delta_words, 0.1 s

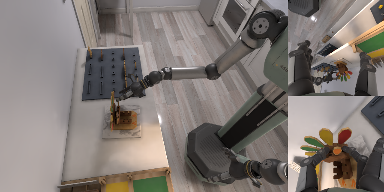R -107 815 562, -85 35 -40, -3 73 68, 34, tips 0 -27 145, 23 102 130, 0 25 146, -23 102 129. L 357 770 192, -31 91 30, -69 0 -72, 126, tips 0 76 145, 23 -74 147, 0 -74 147, -23 -74 147. Base. Camera 954, 3 81 58, 100 -4 0

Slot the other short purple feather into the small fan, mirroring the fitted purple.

R right 8 up 3 away 5 open 1t500500500i500500500m500501500r500500500 L right 0 B500500500
